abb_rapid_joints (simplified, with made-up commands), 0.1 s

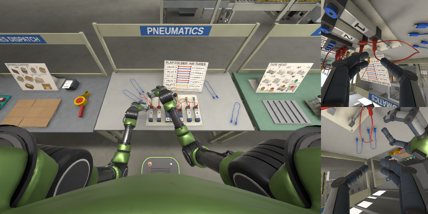R joints -26 9 100 -17 -54 -94, 622 77 262, 41 67 -62, -81 58 8, 27, tips 0 -23 145, 12 21 147, -12 21 147. L joints -5 -7 99 -13 -34 -104, 580 125 134, 53 -52 -67, 70 71 -1, 27, tips 0 22 145, 12 -22 147, -12 -21 146. Torso joints 798. Base. Head 0 60. Camera 100 1 937, 50 0 -87, 0 -100 0
T_ROB_R: MoveAbsJ [-25.8,9.5,100.3,-17.2,-53.9,-94.1], v10, fine, tool0;
T_ROB_R: g_MoveTo 26.8;
T_ROB_R: Set_thumb [0.0,-22.7,145.2];
T_ROB_R: Set_index [11.5,21.3,146.9];
T_ROB_R: Set_middle [-11.5,20.9,146.6];
T_ROB_L: MoveAbsJ [-5.0,-7.3,98.9,-13.5,-33.6,-104.1], v10, fine, tool0;
T_ROB_L: g_MoveTo 26.6;
T_ROB_L: Set_thumb [0.0,22.4,145.3];
T_ROB_L: Set_index [11.5,-21.5,146.7];
T_ROB_L: Set_middle [-11.5,-21.0,146.3];
Set_torso [797.9];
Set_base [0.0,0.0,0.0];
Set_head [0.1,59.9];

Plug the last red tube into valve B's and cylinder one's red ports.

T_ROB_R: Set_thumb [0.0,-22.8,145.2];
T_ROB_R: Set_index [11.5,21.1,147.4];
T_ROB_R: Set_middle [-11.5,20.6,146.9];
T_ROB_L: MoveAbsJ [-5.7,-6.9,95.9,-15.4,-31.4,-101.8], v150, fine, tool0;
T_ROB_L: g_MoveTo 26.5;
T_ROB_L: Set_thumb [0.0,22.7,145.3];
T_ROB_L: Set_index [11.5,-21.6,146.8];
T_ROB_L: Set_middle [-11.5,-20.9,146.4];
